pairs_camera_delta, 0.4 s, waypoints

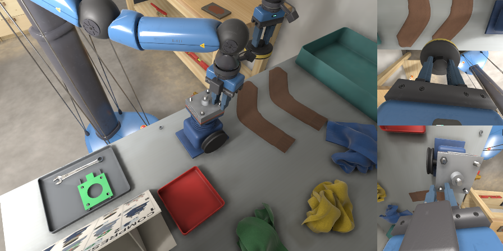R 98 -72 670, 0 57 82, -74 -55 38, 23. L 267 -314 803, 0 57 82, -93 31 -21, 36. Base. Camera 1589, 0 -57 -82

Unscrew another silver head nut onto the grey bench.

R: position x=+0 y=+0 z=+1 rotation rx=+0.0 ry=+9.0 rz=+13.0 grip=-23 | L: position x=+0 y=+0 z=+0 rotation rx=-0.1 ry=+0.0 rz=+0.0 grip=-36 | base forward=+0 left=+0 turn_left=+0.0
